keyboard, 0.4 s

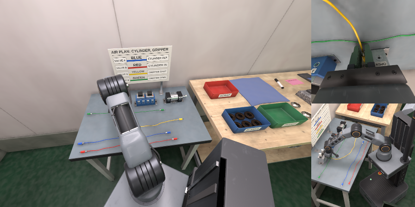R -286 672 608, -1 100 7, -99 0 -15, 13. Base. Head -65 46. Camera 722, 0 72 70, 100 0 0

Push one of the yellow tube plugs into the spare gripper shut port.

> z14
